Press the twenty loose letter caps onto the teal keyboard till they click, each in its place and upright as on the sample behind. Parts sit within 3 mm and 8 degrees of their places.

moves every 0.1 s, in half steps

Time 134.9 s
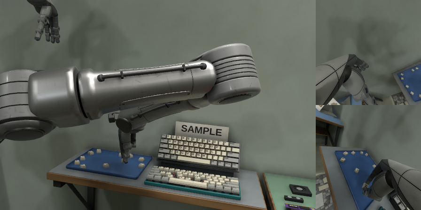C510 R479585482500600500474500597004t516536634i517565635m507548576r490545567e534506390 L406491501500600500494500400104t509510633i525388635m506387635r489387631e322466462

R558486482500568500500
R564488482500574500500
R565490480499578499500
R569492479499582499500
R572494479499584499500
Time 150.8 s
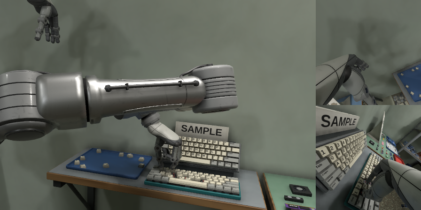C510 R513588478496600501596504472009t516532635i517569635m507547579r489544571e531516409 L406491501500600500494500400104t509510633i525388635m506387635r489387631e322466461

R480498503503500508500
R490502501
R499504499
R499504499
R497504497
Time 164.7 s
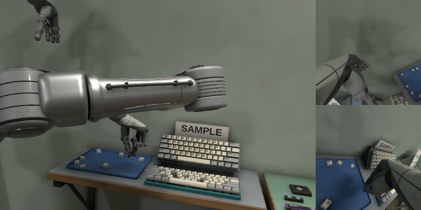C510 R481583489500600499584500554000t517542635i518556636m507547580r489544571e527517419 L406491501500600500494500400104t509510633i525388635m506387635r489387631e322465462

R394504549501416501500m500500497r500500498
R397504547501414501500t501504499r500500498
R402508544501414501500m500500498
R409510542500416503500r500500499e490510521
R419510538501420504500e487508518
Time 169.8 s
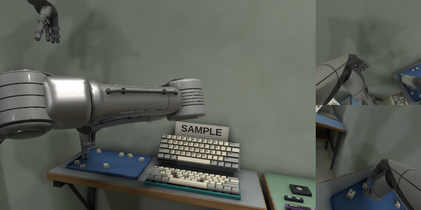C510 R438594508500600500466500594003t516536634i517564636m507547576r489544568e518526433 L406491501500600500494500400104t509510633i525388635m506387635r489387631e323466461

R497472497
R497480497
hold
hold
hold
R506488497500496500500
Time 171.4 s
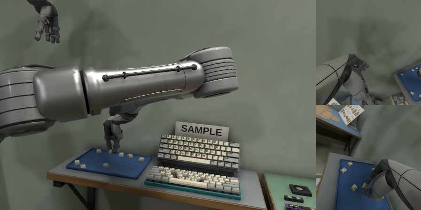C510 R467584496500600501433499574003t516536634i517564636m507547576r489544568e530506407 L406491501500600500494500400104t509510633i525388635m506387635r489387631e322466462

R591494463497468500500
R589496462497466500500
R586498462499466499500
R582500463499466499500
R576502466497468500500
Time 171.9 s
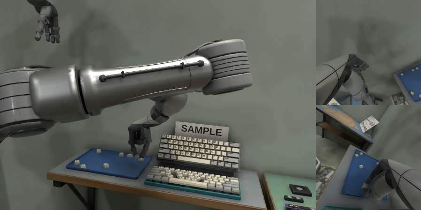C510 R491583487500600501414499551003t516536634i517564636m507547576r489544568e533503396 L406491501500600500494500400104t509510633i525388635m506387635r489387631e322466462

R571504469497472500500
R564508470497476500500
R554512475497478500500e499504510
R542512480499482499500
R528514486499488499500
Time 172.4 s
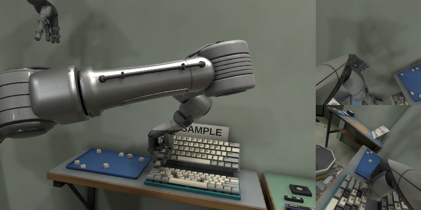C510 R507586481499600501405499532003t516536634i517564636m507547576r489544568e533504394 L406491501500600500494500400104t509510633i525388635m506387635r489387631e322466462

R517516489497492500500
R508510494
hold
R499498499500500497500
hold
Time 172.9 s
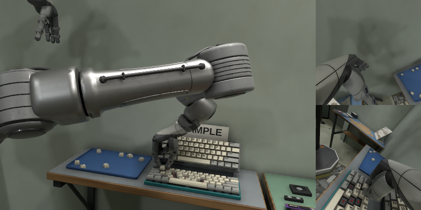C510 R510588479500600500404500528003t516536634i517564636m507547576r489544568e533505395 L406491501500600500494500400104t509510633i525388635m506387635r489387631e322466462

R497496497
hold
R497500497
R497502497
R497504497
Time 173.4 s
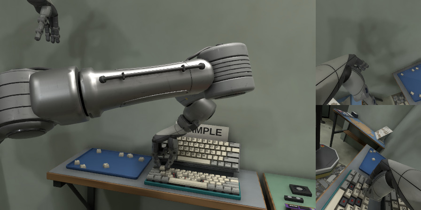C510 R510589479500600500404500528003t516536634i517564636m507547576r489544568e533505395 L406491501500600500494500400104t509510633i525388635m506387635r489387631e322466462

R497502497t500502500
Rt500501500i500499500
Rt500499500i500501500
hold
Rt500499500i500502500
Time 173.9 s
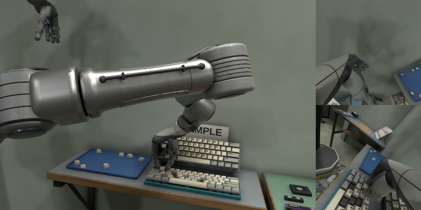C510 R510589479500600500404500528005t516535634i517565636m507547576r489544568e533505395 L406491501500600500494500400104t509510633i525388635m506387635r489387631e322466462

Rt500499500
Rt500498500i500503500
Ri499504500
Rt500500499
Rt500501500
Rt500499500i500502500
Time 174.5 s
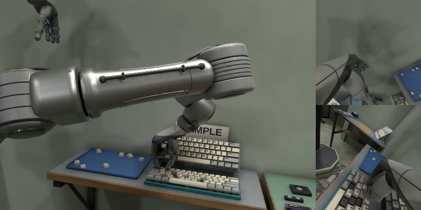C510 R510589479500600500404500528008t516534634i516568635m507547576r489544568e533505395 L406491501500600500494500400104t509510633i525388635m506387635r489387631e322466462

R500492497500500497500t500499500
R504486496497500494500i500501500
R514486492496500490500m500500501r500500501
R521492490497500489500m500500502r500500502
R516498493t500499500m500500502r500500503
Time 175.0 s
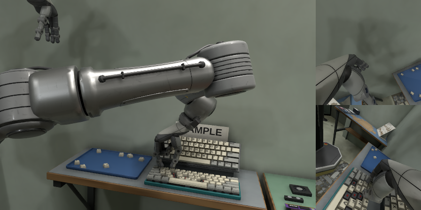C510 R514588478506600498404507528009t516533634i517570635m507547578r489544569e533504394 L406491501500600500494500400104t509510633i525388635m506387635r489387631e322466462

R504502496499500496500m499500502
R500504497m499500502
R499504499r500500501
R499504499
R497506497
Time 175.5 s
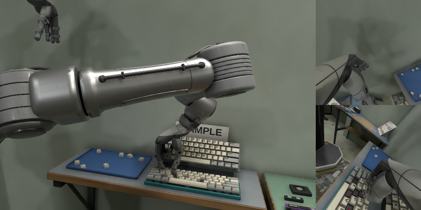C510 R514589478508600497404508528010t515532634i517569635m506547580r489544571e533504394 L406491501500600500494500400104t509510633i525388635m506387635r489387631e322466462

hold
hold
hold
R500492497503500508500
R500484497506500514500i500500501
R490478501506498511500t500503500i500496500
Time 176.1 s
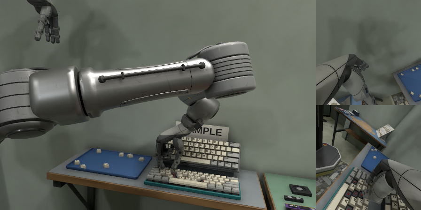C510 R514588478502600499404502528010t515532634i517570636m506547580r489544571e533505393 L406491502500600500494500400104t509510633i525388635m506387635r489387631e322466462

R475476503501494504500i500494500
R450478510499490501500t500503501i500494500
R434482516500488500500t500503501i500494500
R417488521500484500500t501504500i501494500
R402490524500482500500t501506500i501494500e487504552
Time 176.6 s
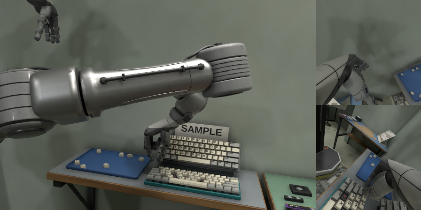C510 R501583481500600500402500519001t516536635i517561636m506547580r489544571e533505398 L406491501500600500494500400104t509510633i525388635m506387635r489387631e322466462

R390492528500480500500t501506500i501494500
R381494531500478500500t501505500
R374498530500476500500t501505500
R373502531501474501500t500503499i500497499
R374504530501474501500t500504499m500500498r500500498e457520593
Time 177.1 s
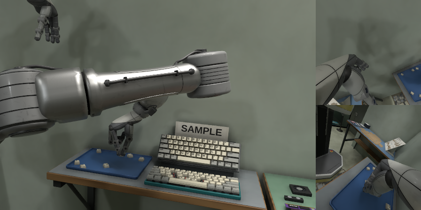C510 R470583490500600499400500498000t517542635i518555635m506547580r489544571e527509417 L406491501500600500494500400104t509510633i525388635m506387635r489387631e322466462

R377506530501476501500e452516590
R387508528501480501500i500499500e449518585
R395512525501480501500
R408514521500482500500t501505498i501498499
R425516518500486500500i501496499r500500499
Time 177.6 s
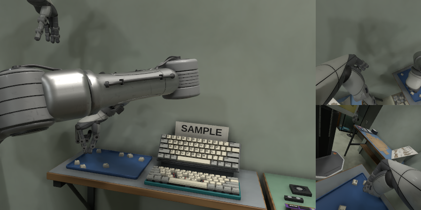C510 R441587497500600499402500478000t517543635i518556636m506547578r489544569e513514438 L406491501500600500494500400104t509510633i525388635m506387635r489387631e322466461

R446520511503490500500m500500499
R466520506503494500500t500504499r500500499
R483512500m500500498
Rr500500499
R499498499
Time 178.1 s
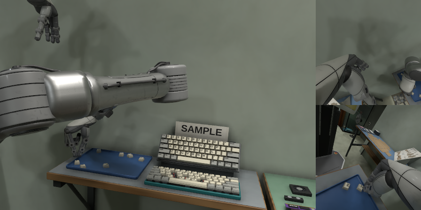C510 R433591499500600500404500473000t517543635i518555636m506547576r489544568e508517444 L406491501500600500494500400104t509510633i525388635m506387635r489387631e323466461

hold
R499498496
R500504489500498500500
R501512484e501502499
R501514487
R500512494
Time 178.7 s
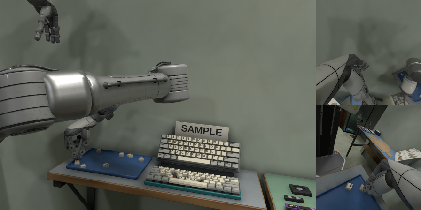C510 R433593498500600500404500472000t517543635i518555636m506547576r489544568e509517443 L406491501500600500494500400104t509510633i525388635m506387635r489387631e322465462

R501508496
R506502497
R511500494
R514500494
R513500496
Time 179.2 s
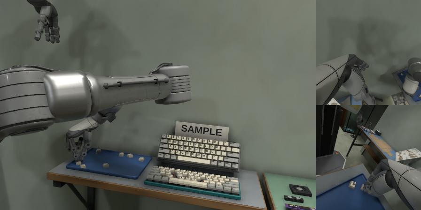C510 R435594497500600500404500472000t517543634i518555636m506547576r489544568e510518442 L406491501500600500494500400104t509510633i525388635m506387635r489387631e322465462

R510498496
R504494496
R500486497
R496482504t500500499i500501500m500500501r500500501
R494482508t499494500i499508501m500500503r500500502
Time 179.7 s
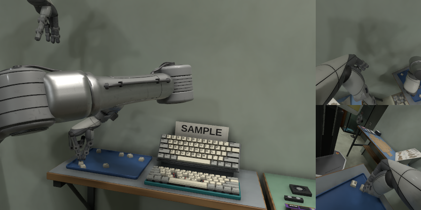C510 R437592497500600500404500472000t517542634i518555636m506547576r489544568e511517441 L406491501500600500494500400104t509510633i525388635m506387635r489387631e322465462

R496488507t498490500i497516501m500500504r500500504
Rr500500503
hold
Ri500502499
Rt500499500i500500499
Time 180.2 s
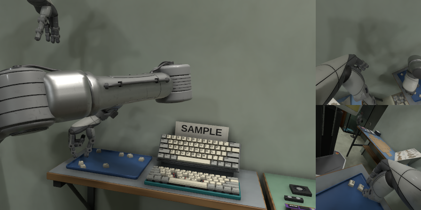C510 R437591498500600500404500472009t516532634i516569636m506547580r489544571e510517442 L406491501500600500494500400104t509510633i525388635m506387635r489387631e322465462

hold
R499500496
R500508492
R500516486
R500518489
R499518493
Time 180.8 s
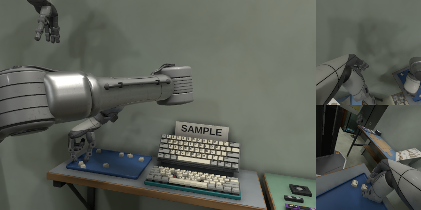C510 R437594496500600500404500472010t515532634i516569636m506547580r489544571e511518441 L406491501500600500494500400104t509510633i525388635m506387635r489387631e322465462

R497514497
R497510497e494502506
hold
R499500499
R499500499
Rt501504500i501497500
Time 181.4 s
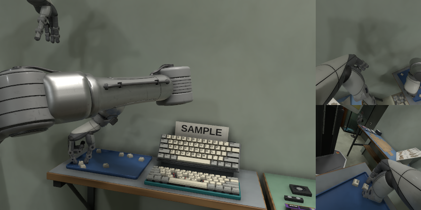C510 R437596496500600500404500472009t515532634i516568635m506547580r489544571e511518442 L406491501500600500494500400104t509510633i525388635m506387635r489387631e323466461

Rt500503499i500497499
Rt500504499m500500498r500500498
R499498499t500503499i500497499m500500497r500500497
R497494497
R497488497i500499500m500500498r500500498
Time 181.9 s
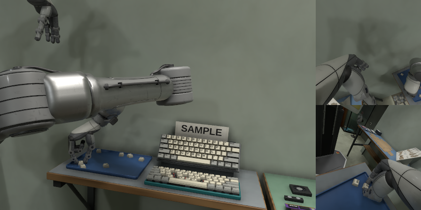C510 R437596496500600500404500472004t516535634i517565635m507547577r489544569e511518441 L406491501500600500494500400104t509510633i525388635m506387635r489387631e323466461

R499480499
R499474499
R497476497
R497486497m500500499
hold
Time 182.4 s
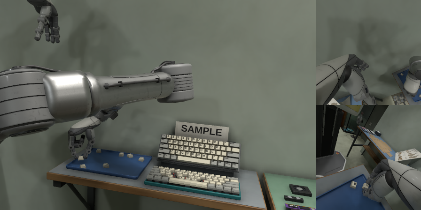C510 R437591496500600500404500472004t516535634i517565635m507548576r489544568e511516441 L406491501500600500494500400104t509510633i525388635m506387635r489387631e323466461

hold
hold
R510486493500504500500
R527474487500506500500
R550470479500512500500
R569474470500516500500t500501500e540478446
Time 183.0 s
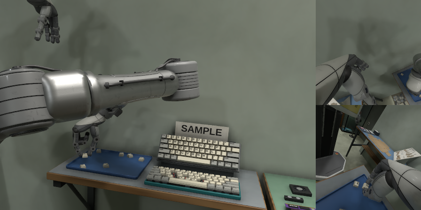C510 R443587494500600500403500477004t516536634i517565635m507548576r489544568e516514435 L406491501500600500494500400104t509510633i525388635m506387635r489387631e323466461

R589478465500520500500e547472428
R603482459500522500500
R616486455500526500500
R622490452499526499500
R626494451499528499500
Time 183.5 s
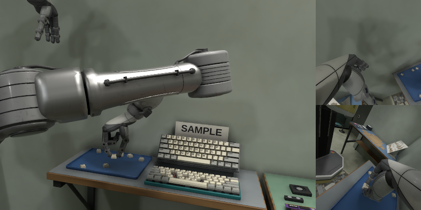C510 R472583483500600501400500498005t516535634i517565635m507548576r489544568e529507410 L406491501500600500494500400104t509510633i525388635m506387635r489387631e322466462

R623496453499528499500e524476411
R619500455499526499500e516478425
R609504456499524499500e510484439
R595510462500520500500
R581514468500518500500
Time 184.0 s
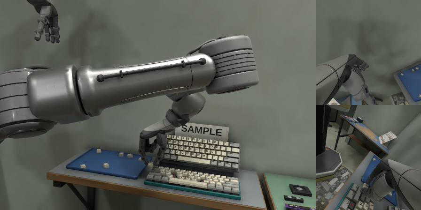C510 R502584472499600501402499522004t516535634i517565635m507548576r489544568e533502389 L406491501500600500494500400104t509510633i525388635m506387635r489387631e322466462

R557518477499512499500
R535520484499508499500
R516512493
R503502497
hold
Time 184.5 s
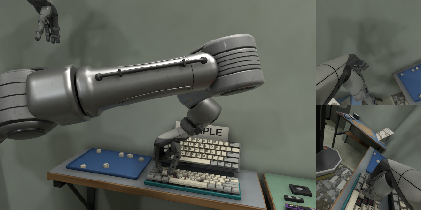C510 R511589469500600500404500528004t516535634i517565635m507548576r489544568e534502386 L406491501500600500494500400104t509510633i525388635m506387635r489387631e322466462

hold
hold
R499500499
R499502499
R496504499
R496502499
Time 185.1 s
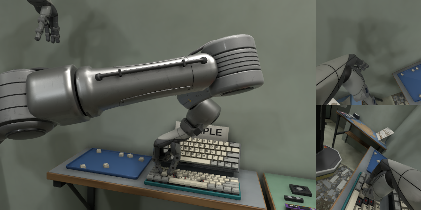C510 R511589469500600500404500528004t516535634i517565635m507548576r489544568e534502386 L406491501500600500494500400104t509510633i525388635m506387635r489387631e322466462

R497500497t500501500
Rt500499500i500501500
hold
Rt500498500i500501500
Ri500502500
Rt500497500
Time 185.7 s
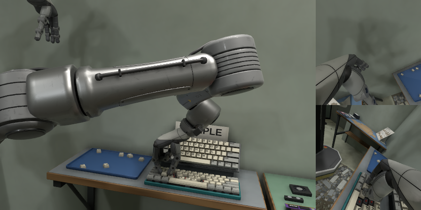C510 R511590469500600500404500528006t516535634i517566635m507548576r489544568e534502386 L406491501500600500494500400104t509510633i525388635m506387635r489387631e322466462

hold
hold
R500492497500500497500
R504486496499500493500
R513486493497500489500m500500502r500500501
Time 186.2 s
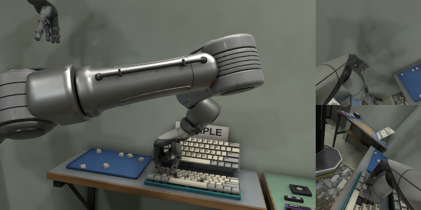C510 R512588468502600499404502528009t516532634i517567635m507547576r489544568e534502386 L406491501500600500494500400104t509510633i525388635m506387635r489387631e322466462

R518492493497500489500i499501500r500500502
R514498494499500493500i499502501m500500502r500500503
R506502497m500500502
R500504497m500500502
R499504499m500500502
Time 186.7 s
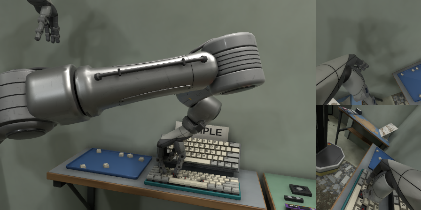C510 R515589468507600498404507528010t516532634i516569636m507547579r489544571e534501385 L406491501500600500494500400104t509510633i525388635m506387635r489387631e322466462

R499504499
R499506499
hold
Ri500501500
hold
hold
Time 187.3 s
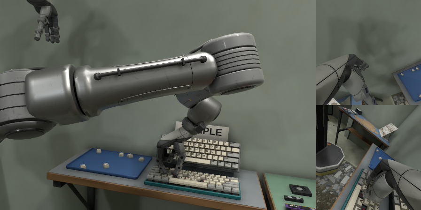C510 R515589468507600498404507528010t516532634i517569635m507547580r489544571e534502386 L406491501500600500494500400104t509510633i525388635m506387635r489387631e322466462

R500494497501500507500
R500484497503500514500i499500500
R489478500503496511500t500503501i500495500
R470476504501492504500
R445478513500486500500t501504500i501495500
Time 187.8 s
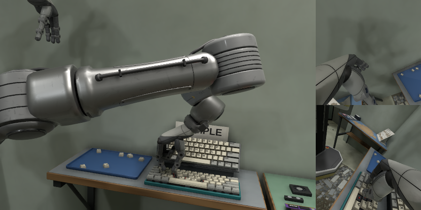C510 R513586468500600500403500525006t516534635i517565636m507547580r489544571e534501386 L407491501500600500494500400104t509510633i525388635m506387635r489387631e322466462

R422480521500480500500t501506500i501495500
R404486528500472500500i501495500
R391492532500468500500t501505500i500495500e490514572
R380496535500466500500t501505500i500495500e484516583
R370498537500464500500t501505500i501495500e477522596
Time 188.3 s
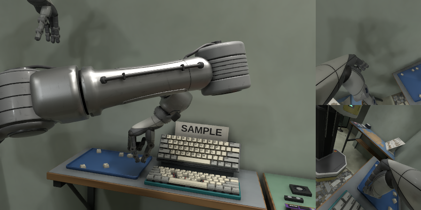C510 R487583476500600500400500500000t517542635i518558636m507547580r489544571e532504400 L406491501500600500494500400104t509510633i525388635m506387635r489387631e322466462

R367502537501462501500t501505500e469528605
R370504537501462501500t500503499i500495499m500500499r500500499e460528607
R376508534500464500500t500504499i500495499m500500497r500500498e452528607
R384510534500468500500e446528602
R398516528501472501500e445530592
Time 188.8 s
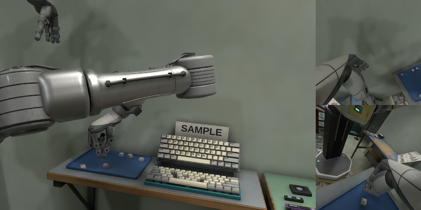C510 R454585486500600499406500467000t517543635i518556636m507547578r489544569e521511428 L406491501500600500494500400104t509510633i525388635m506387635r489387631e322466462

R415518523501476501500m500500499r500500499e449526574
R438522514501482501500m500500499
R460522508501488501500
R480512503
hold
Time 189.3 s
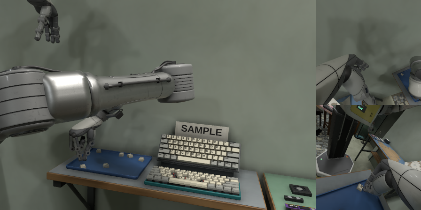C510 R440591491500600499412499453000t517543635i518556636m507547577r489544568e512516440 L406491501500600500494500400104t509510633i525388635m506387635r489387631e323466461

Rr500500499
R499498499m500500499
hold
hold
R501504490
R504512482
